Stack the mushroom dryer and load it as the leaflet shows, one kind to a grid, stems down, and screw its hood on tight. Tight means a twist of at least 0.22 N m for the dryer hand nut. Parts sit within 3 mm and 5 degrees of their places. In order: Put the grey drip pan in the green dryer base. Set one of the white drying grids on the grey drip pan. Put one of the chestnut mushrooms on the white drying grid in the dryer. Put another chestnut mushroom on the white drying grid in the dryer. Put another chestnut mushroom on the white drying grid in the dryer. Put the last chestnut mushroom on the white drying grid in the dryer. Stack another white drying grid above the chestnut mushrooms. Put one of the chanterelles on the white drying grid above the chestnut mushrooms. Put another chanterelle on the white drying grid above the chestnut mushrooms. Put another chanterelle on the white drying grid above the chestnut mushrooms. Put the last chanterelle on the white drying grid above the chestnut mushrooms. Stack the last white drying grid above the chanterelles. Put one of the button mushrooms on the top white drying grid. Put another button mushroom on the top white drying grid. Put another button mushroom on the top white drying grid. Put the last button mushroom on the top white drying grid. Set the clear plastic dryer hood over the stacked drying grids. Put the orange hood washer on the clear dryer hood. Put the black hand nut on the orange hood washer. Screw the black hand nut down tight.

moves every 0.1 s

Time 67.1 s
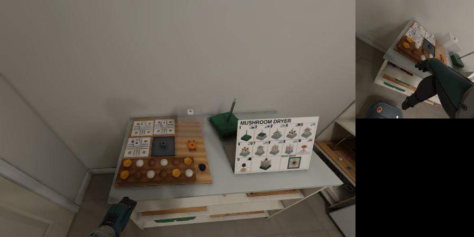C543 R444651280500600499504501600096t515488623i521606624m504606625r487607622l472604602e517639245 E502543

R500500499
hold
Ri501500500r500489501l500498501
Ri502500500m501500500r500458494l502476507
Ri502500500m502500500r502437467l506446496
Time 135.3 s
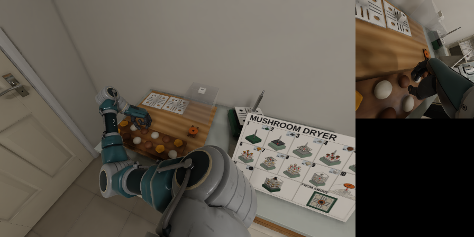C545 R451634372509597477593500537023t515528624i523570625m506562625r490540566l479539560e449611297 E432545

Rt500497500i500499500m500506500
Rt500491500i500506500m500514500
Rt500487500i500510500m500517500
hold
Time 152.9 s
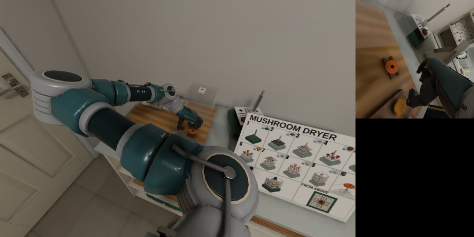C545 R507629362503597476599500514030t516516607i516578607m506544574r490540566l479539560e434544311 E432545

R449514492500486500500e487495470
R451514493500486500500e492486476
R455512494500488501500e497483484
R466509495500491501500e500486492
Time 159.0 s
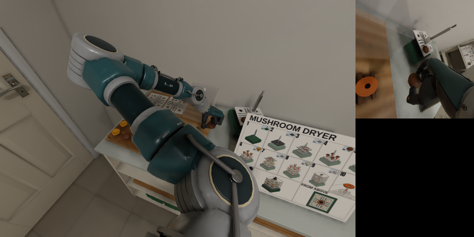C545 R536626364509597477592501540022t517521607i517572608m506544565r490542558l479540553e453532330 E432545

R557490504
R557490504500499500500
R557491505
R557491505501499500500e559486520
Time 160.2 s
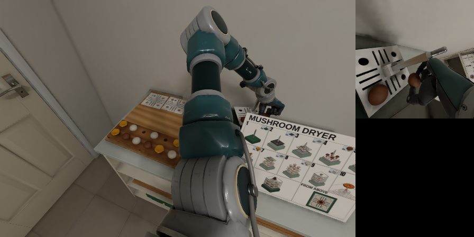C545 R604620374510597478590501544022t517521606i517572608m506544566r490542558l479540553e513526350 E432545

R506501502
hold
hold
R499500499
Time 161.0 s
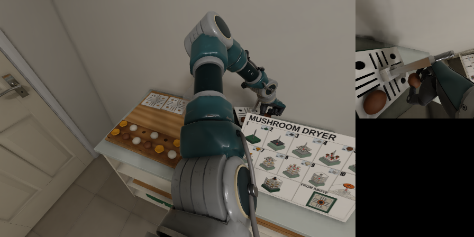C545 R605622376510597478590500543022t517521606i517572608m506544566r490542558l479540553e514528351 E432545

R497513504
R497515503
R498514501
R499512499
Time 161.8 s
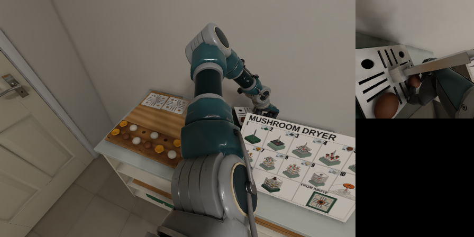C545 R604631377510597478590500543022t517521606i517572608m506544566r490542558l479540553e515534353 E432545

R500499498
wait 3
R499499498
hold
R499499498
hold
hold
R500499498
R500499497t500502499i501497499r500500501
Rt500501500i500499500r500500501
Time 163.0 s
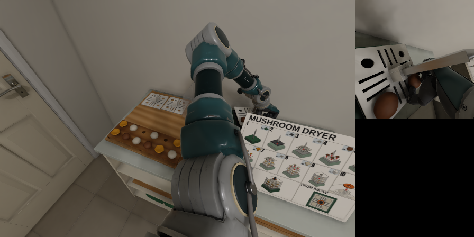C545 R604631377510597478590500543022t517521606i517572608m506544566r490542558l479540553e516533353 E432545

Rt500499500i500501500r500500499
Rt500498500i500501500r500500499
Rt500498500i500502500
Rt499497500i499503500
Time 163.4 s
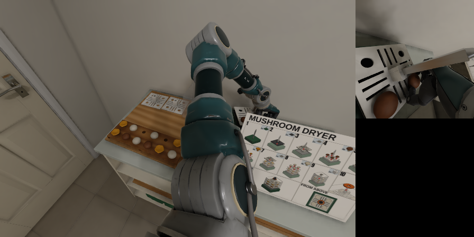C545 R604631377510597478590500543024t517520607i517574608m506544566r490542558l479540553e516533353 E432545

Rt499496501i499504500m500500503r500499502l500500502
Rt499497500m500500506r500499504
Rm500500506l501498503
Rm500500505l501498503
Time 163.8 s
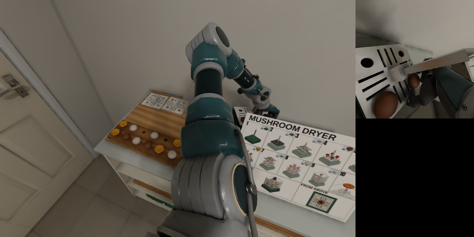C545 R604631377510597478590500543030t516516607i516577608m506544571r490541561l479540555e516533353 E432545

R500498498r500500502l501499503
R499490498l500500502
R497481497r500500502
R485476493r500500502l500500501
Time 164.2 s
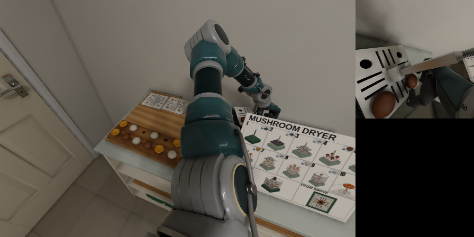C545 R604627376510597479590500543030t516516607i516578608m506544574r490541564l479539558e514531352 E432545

R472476487l500500501
R458479483r500500502l500500501
R449484481
R445489482e453486488
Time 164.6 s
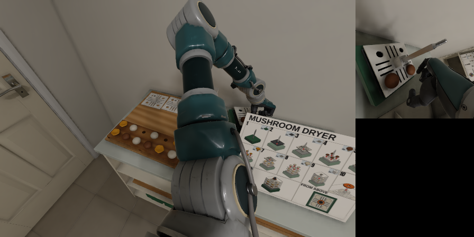C545 R589619371510597479590500544030t516516607i516578608m506544574r491541566l479539559e501520348 E432545

R444494485499501500500e449494488
R444498489e445504488
R444501492500501500500
R443504494
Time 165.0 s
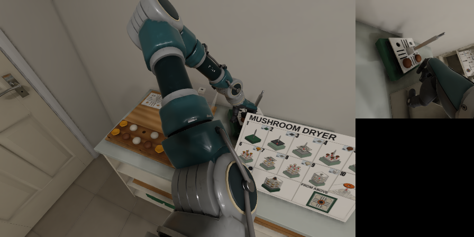C545 R566617367511597479590499543030t516516607i516578608m506544574r490541566l479539559e479518342 E432545

R442506496
R441508497499501501500
R442508497e442532470
R442508497500501500500e448529465
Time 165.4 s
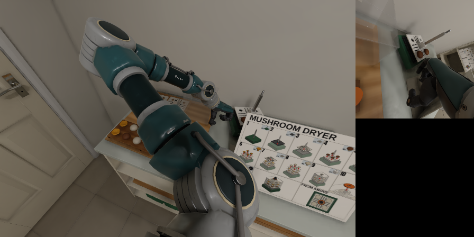C545 R545620366511597478591499542030t516516607i516578608m506544574r490541566l479539559e454529331 E432545

R443508497
R443508497
R442508498500501501500
R442507498e471524459
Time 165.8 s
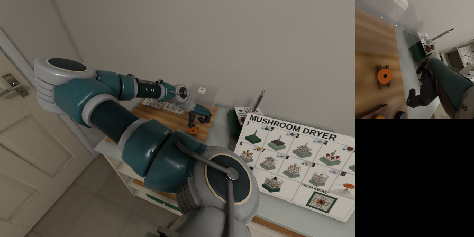C545 R519624365511597479591499541030t516516607i516578608m506544574r490541566l479539559e436541313 E432545

R442507497e480513464
R442507498e487499470
R443508498499501500500e492493477
R442507498e496488483
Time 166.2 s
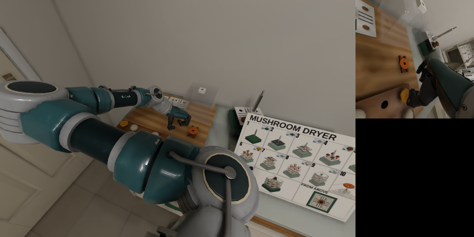C545 R498627364510597478591499541030t516516607i516578608m506544574r490541566l479539559e430543300 E432545

R442508498e498487487
R442507498e500487492
R442507498501501501500e501490496
R442507498e503491503
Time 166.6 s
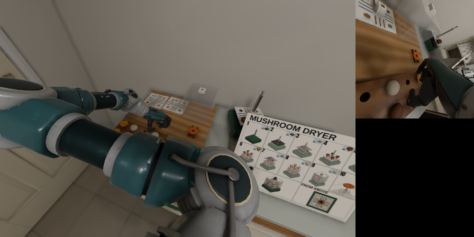C545 R471631364510597478592499540030t516516607i516578608m506544574r490541566l479539559e429538295 E432545

R442508498e504493507
R442508498e505495512
R442508498e503503512
R444507498500501500500e500513509
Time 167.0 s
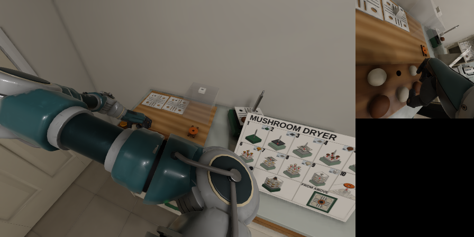C545 R450634363510597478592499539030t516516607i516578608m506544574r490541566l479539559e431536297 E432545

R449507497e497522506
R460505497e498519506
R474504497e500512505
R489501498
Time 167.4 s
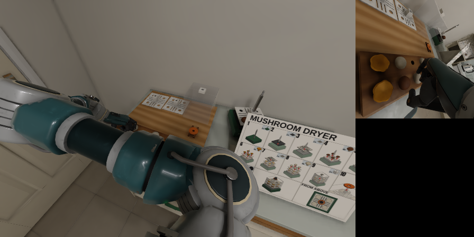C545 R431637363510597478592499538030t516516607i516578608m506544574r490541566l479539559e430542299 E432545

hold
R501499499
hold
R500500499
R501504499
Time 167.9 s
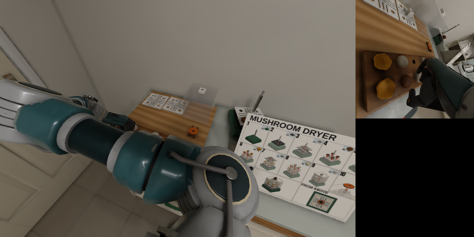C545 R429637363510597478592499538030t516516607i516578608m506544574r490541566l479539559e430543299 E432545

R501509499
R501516499500501501500
R501519499t501502500i501497500e501515508
R501518500t501505500i501495500e503512509
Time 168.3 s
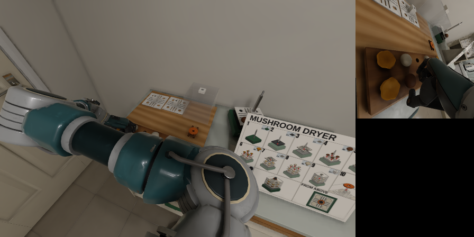C545 R429643363509597477593500537029t516516607i516577608m506544574r490541566l479539559e430547301 E432545

R501513500i501495500
R500507499t500505500i500495500
Ri500495500
R501500498t500500499i500498499
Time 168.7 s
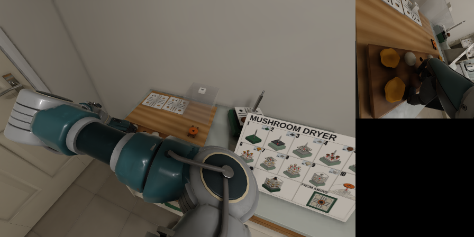C545 R429647363509597477593500537022t516521607i517572608m506544574r490541566l479539559e430549302 E432545

R501500498t501502499i501496498m500500498r500500498l500501498
R501496498t501505498i501494497m500500497r500500497l501500497
R500491498m500500497l501501497
R501481499t500506498i501493498m500500497r499500497l501501497
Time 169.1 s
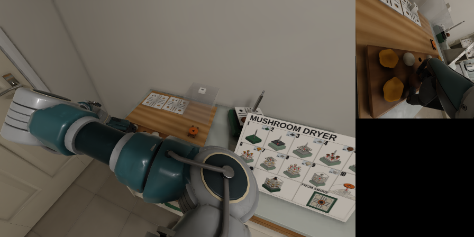C545 R429645363509597477593500537022t517521606i517571607m506544571r491541563l479539557e430548302 E432545

R501473498t500506499m500500497r499500497
R500471498m500500497r500500497l500500498
R501477498m500500497r500500497l500500498
R501487499
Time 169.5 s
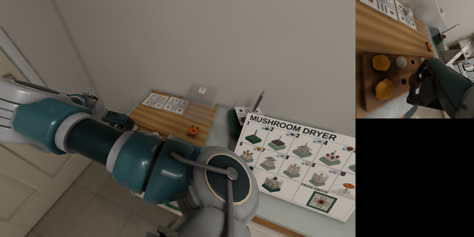C545 R429635363509597477593500537022t517521607i517571607m506544567r490540559l479540553e430542299 E432545

Rt500506498m500500497r500501497l500501498
hold
Rm500500497
Rm500501498r500501499l500501499
hold
R501499499
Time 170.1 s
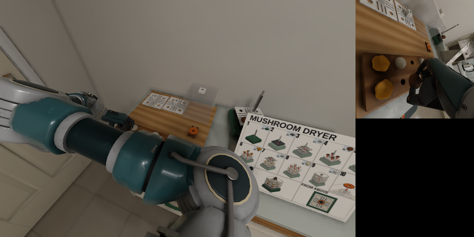C545 R429634363509597477593500538022t517521607i517571607m506545563r490542557l478542551e430541298 E432545

R502499499r499501499
hold
hold
hold
hold
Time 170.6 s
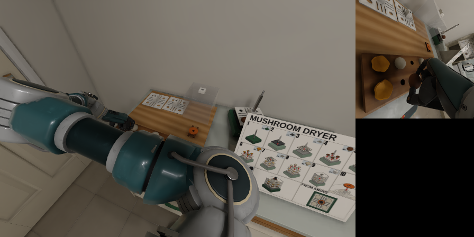C545 R429634363509597477593500537022t517521607i517571607m506545563r490543556l478542551e430541298 E432545

Re496512492
Re492523485
Re491530483
Re494528485
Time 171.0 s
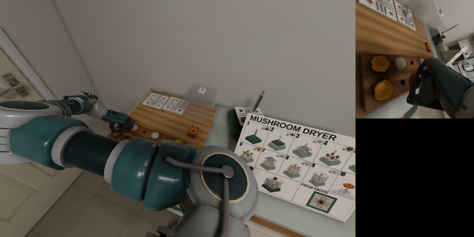C545 R429634363509597477593500538022t517521607i517571607m506545563r490543556l478542551e427548293 E432545

Re495530487
R501499499
R500499499501501500500
hold
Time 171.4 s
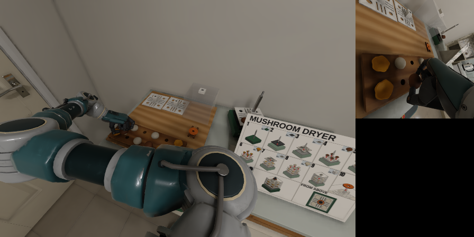C545 R429635363509597478593500537022t517521607i517571607m506545563r490543556l478542551e426556289 E432545

R501499498
hold
hold
R500499499
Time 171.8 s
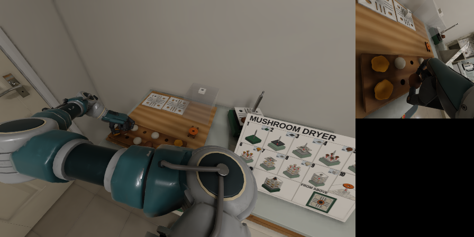C545 R429635363509597478593500537022t517521607i517571607m506545563r490543556l478542551e426556289 E432545

R500499499500500501500
hold
hold
hold
R508496500
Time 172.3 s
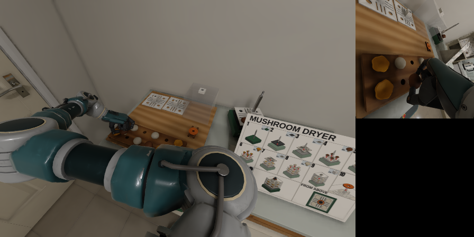C545 R429635363508597478593501537022t517521607i517571607m506545563r490543556l478542551e426555289 E432545

R517492501t499505498i501494499
R532486504t499504498i501495499e504469510
R543481506e509451518
R551477508t500503499m500500501e513448521
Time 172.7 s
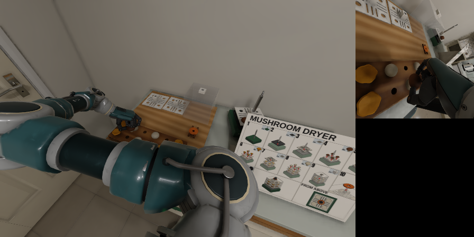C545 R440630365508597478593501537022t516521606i517572608m506545563r490543556l478542551e428544292 E432545

R554477508i500495499r500500501l501500501e516454521
R553475507e520455523
R553475507m500499501r500500501l500499501e520462519
R553474506500500499500r500500501l500499501e515475512
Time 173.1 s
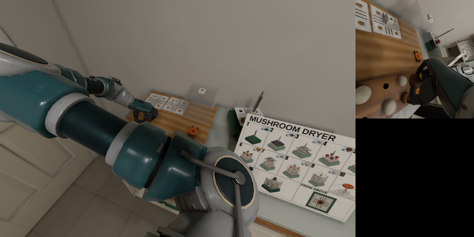C545 R459622368507597478593501537022t516521607i517572608m506545564r490543557l479542552e435525299 E432545

R553473505m500500502e511483508
R552472503t500502499i501496499e510485506
R553473500m500500501e506491504
R553475497500500500500e502499503
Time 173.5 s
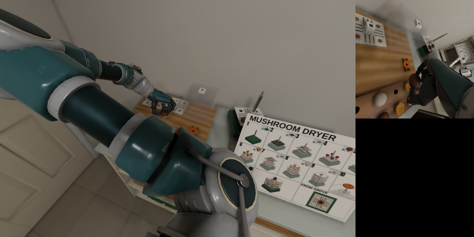C545 R480611371508597478593501537022t516521607i517572608m506545566r490542558l478541553e439518301 E432545

R554477496e500504505
R555482499e501509513
R556487504e504513522
R556490507e507515528
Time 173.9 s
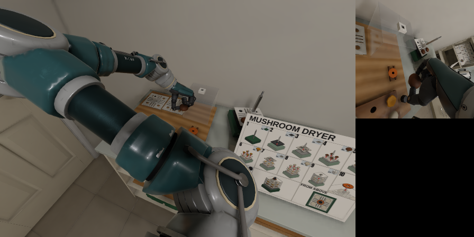C545 R502603371508597478593501537022t516521607i517572608m506544566r490542558l478541553e440520306 E432545

R552490506e508515528
R539491499e508508520
R524493494
R510496493
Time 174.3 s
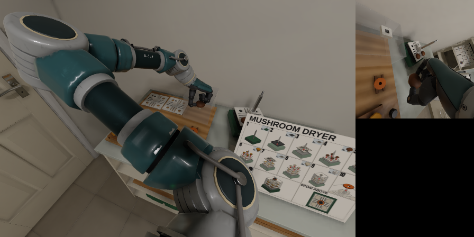C545 R521599372508597478593501537022t516521607i517572608m506544566r490542558l478541553e443522313 E432545

R504498496
hold
hold
hold
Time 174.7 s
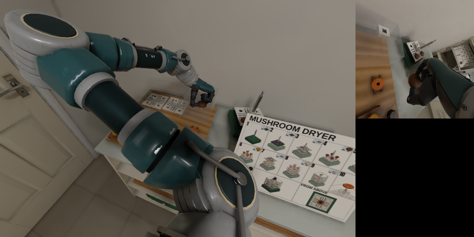C545 R522599372508597478593500537022t516521607i517572608m506544566r490542558l478541553e443522314 E432545

hold
Re494515502
Re488530502
Re486540503
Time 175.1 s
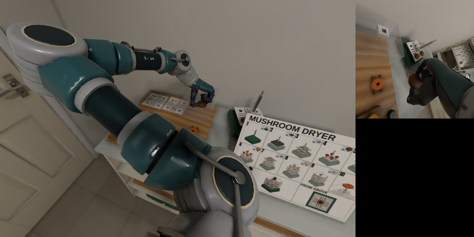C545 R522599372509597478593500537022t516521607i517572608m506544566r490542558l478541553e440528314 E432545

R500499499e488541503
Re490543503
Re493547504
Re496551505
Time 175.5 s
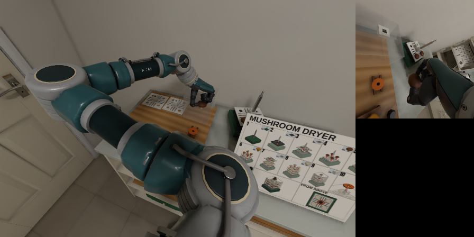C545 R522598372509597478593500537022t516521607i517572608m506544566r490542558l478541553e436545314 E432545

hold
hold
R500500498
R500499498
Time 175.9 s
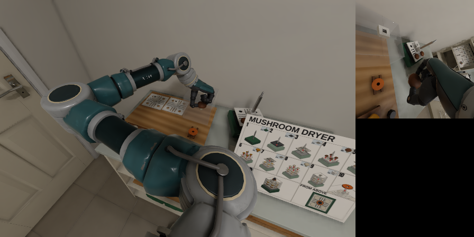C545 R522600372509597478593500537022t516521607i517572608m506544566r490542558l478541553e436554315 E432545

hold
hold
hold
R501502491500499500500
R505506484500497500500
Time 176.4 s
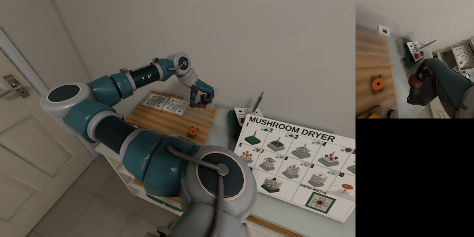C545 R522600372509597478593500537022t516521607i517572608m506544566r490542558l478541553e435554314 E432545

R518512477500495501500
R533516476501494501500
R548515482500494500500
R555511491500495500500
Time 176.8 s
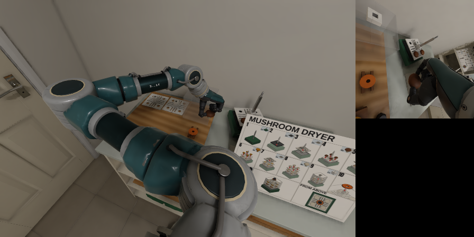C545 R531605363509597479590501544022t516521607i517572608m506544566r490542558l478541553e438551318 E432545

R559506497500496500500
R559504499501496500500e544482544
R559501501501495499500
R559500501501494499500
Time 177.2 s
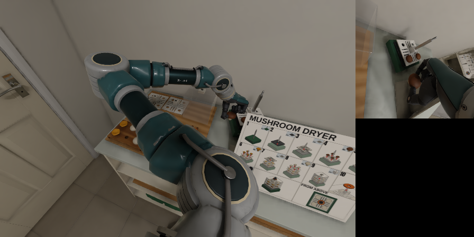C545 R554606363510597479587501549022t516521607i517572608m506544566r490542558l478541553e455543336 E432545

R559499503500493499500
R559501504500492500500t501502499i500495498r500499501l501500501
R559502506501490500500
R558504508501488500500
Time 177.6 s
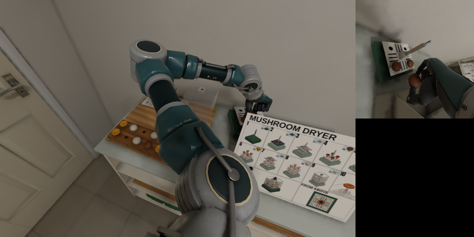C545 R578606364513597480582501557022t517521607i517572608m506544566r490542559l479541553e478541349 E432545

R556507511501485499500
R553510514501482499500
R546512517501480500500
R539513519501479500500
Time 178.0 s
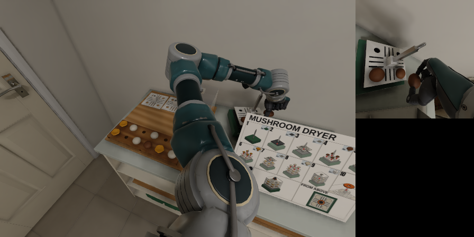C545 R603611370517597484565501576022t517521607i517572608m506544566r490542559l479541553e501545355 E432545

R531513520501479500500
R524513521501479500500
R517512521501479500500
R512511520501480500500
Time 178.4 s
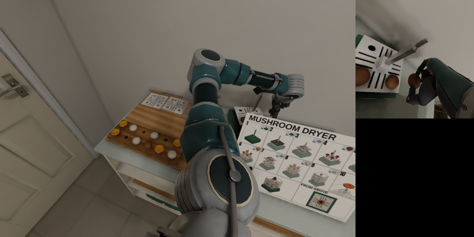C545 R613615378521597488544501590022t517521607i517572608m506544566r490542559l479541553e517549355 E432545

R508510518501480500500
R505509517501480500500
R501507516501479500500
R499505516501479500500
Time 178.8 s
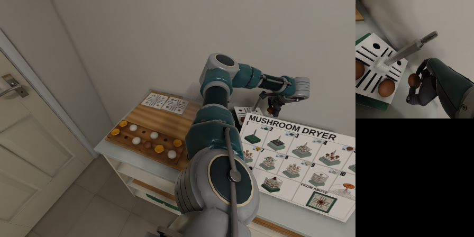C545 R617620386523597495517501599022t517521607i517572608m506544566r490542559l479541553e527552354 E432545

R496504515501480500500
R494503513501480500500
R491501512501480500500
R489499511500480500500
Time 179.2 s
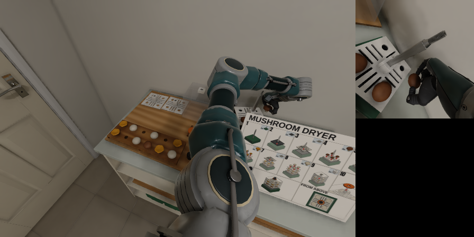C545 R615622392524597503488500599022t517521607i517572608m506544566r490542559l479541553e533554352 E432545

R487498510500480500500
R487497508500482500500
R489497505500486500500
R492498502500491500500
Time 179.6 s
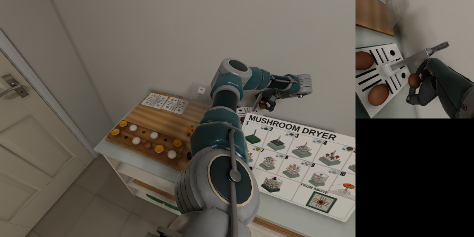C545 R610621397522597509460501592022t517521607i517572608m506544566r490542559l479541553e536555351 E432545

hold
R498499500
Rt499502499
hold
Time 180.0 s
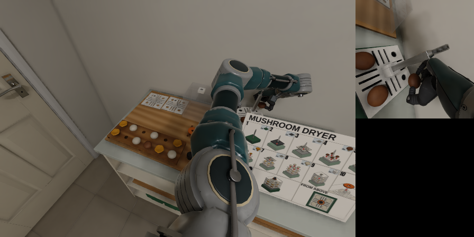C545 R609621398522597510457501590022t517521607i517572608m506544566r490542559l479541553e536555351 E432545

hold
hold
R497499499
R496499499500499500500
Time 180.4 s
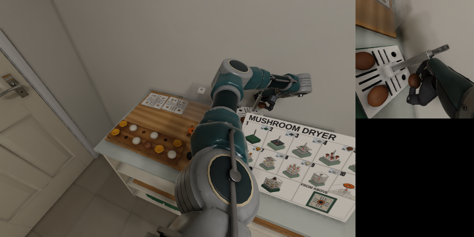C545 R609621398522597510457501590022t517521607i517572608m506544566r490542559l479541553e536555351 E432545

hold
hold
hold
R498502499
R495506500
